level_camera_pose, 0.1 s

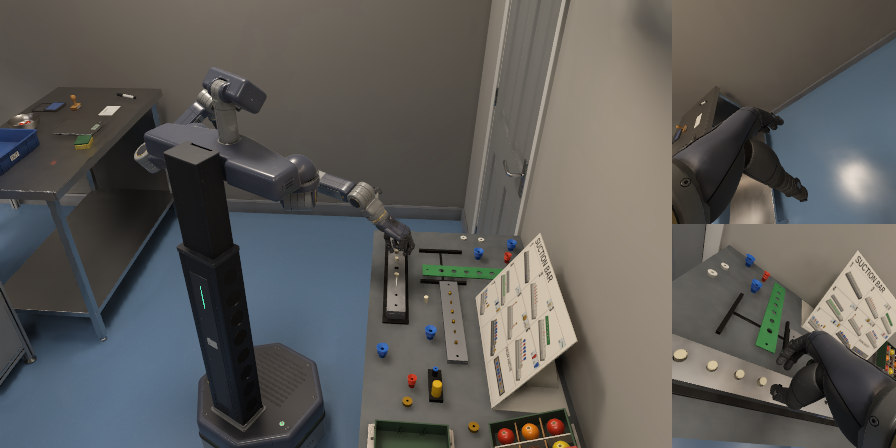R 186 1082 1429, 6 100 -2, 95 -6 -29, 30, tips 15 24 124, 24 68 125, 7 68 126, -10 40 66, -22 39 59. L -472 951 2038, 1 100 0, 0 0 -100, 96, tips 15 12 123, 21 -106 124, 4 -106 125, -13 -107 122, -28 -104 102. Base. Camera 2023, -1 56 83, 100 2 0
R547771607506600498595494471030t500500500i500500500m500500500r500500500l500500500 L382738760501600500500500400096t500500500i500500500m500500500r500500500l500500500 B500500500

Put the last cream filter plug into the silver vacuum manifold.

R551769598506600498596494472028t500501500i500501500l500500499 L382738760500600500500500400096
